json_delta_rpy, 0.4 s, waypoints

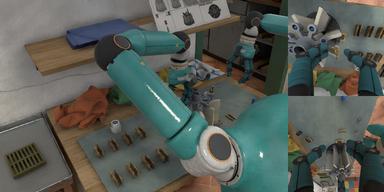R 428 -252 193, 0 26 -97, -100 0 0, 53, tips 0 -36 145, 12 35 146, -12 35 146. L 410 65 196, 0 0 -100, -5 100 0, 40, tips 0 29 145, 12 -28 146, -12 -28 146. Base. Camera -257 574 753, 74 -41 -53, -51 -86 -6

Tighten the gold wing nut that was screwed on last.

{"right": {"position": {"x": 0.0, "y": 0.0, "z": 0.1}, "grip": 0.43, "thumb": {"thumb_x": 0.0, "thumb_y": -0.3, "thumb_z": 0.0}, "index": {"index_x": 0.0, "index_y": 0.6, "index_z": 0.0}, "middle": {"middle_x": 0.0, "middle_y": 0.5, "middle_z": -0.1}}, "left": {"position": {"x": -0.1, "y": 0.0, "z": -0.1}, "rotation": {"roll": 0.0, "pitch": 0.0, "yaw": -0.1}, "grip": 0.20, "thumb": {"thumb_x": 0.0, "thumb_y": -7.8, "thumb_z": 0.0}, "index": {"index_x": 0.0, "index_y": 8.0, "index_z": 0.0}, "middle": {"middle_x": 0.0, "middle_y": 7.6, "middle_z": 0.0}}}
